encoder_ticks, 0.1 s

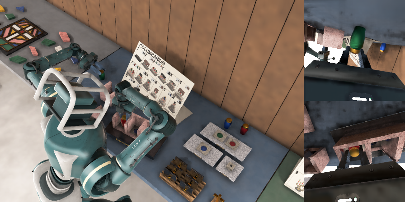R joints 123 2 -100 103 -59 76 -111, 308 75 102, 0 0 -100, 43 -90 0, 28. L joints 116 100 -124 81 -22 81 -96, 379 464 66, 38 -86 -34, 92 40 0, 28. Torso joints 254. Base. Camera -144 -752 1308, 39 53 -75, 83 -56 4
3446,2070,913,3224,1374,2908,787,28,3370,3183,636,2971,1802,2967,952,28,254,0,0,2048

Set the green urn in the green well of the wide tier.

3445,2072,912,3227,1372,2906,788,22,3370,3183,636,2971,1802,2967,952,12,254,0,0,2048
